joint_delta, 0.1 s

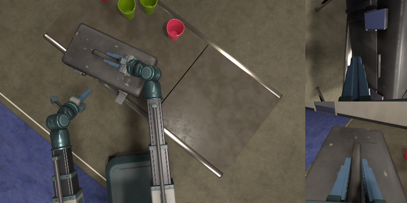R joints 1 123 154 59 -63 105, 840 0 199, 47 75 -46, 85 -53 0, 22. L joints 3 55 76 25 -59 48, 711 118 124, 54 -33 -77, 66 -41 63, 0. Torso joints 579. Camera 563 -171 1178, 6 0 -100, -11 -99 0

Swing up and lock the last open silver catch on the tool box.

R499499499498500502479 L447494494428466581500 T501
